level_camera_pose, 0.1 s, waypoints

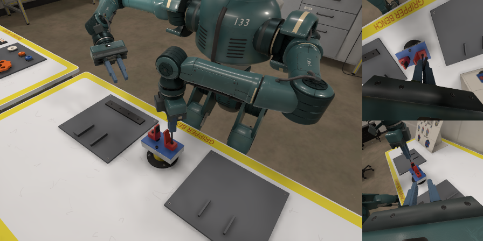R -187 439 670, 44 50 -74, -86 0 -51, 25. L -14 494 502, 0 100 0, 30 0 -96, 4. Base. Camera 1459, 2 68 73, 100 -3 0
R453610417544550426414500449025 L497624376500600500530500404004 B500500500

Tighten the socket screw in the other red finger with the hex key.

L497625376500600500494500400000
